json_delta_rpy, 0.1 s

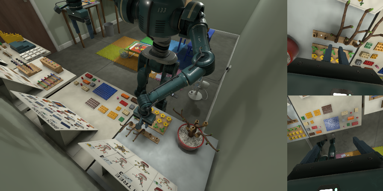R 408 -266 455, 0 0 -100, 0 -100 0, 110. L 541 232 113, -1 0 -100, 2 -100 0, 20. Base. Camera 839 421 779, -54 -36 -76, -56 83 1

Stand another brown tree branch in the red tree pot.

{"left": {"position": {"x": 0.4, "y": -0.5, "z": -4.3}}}
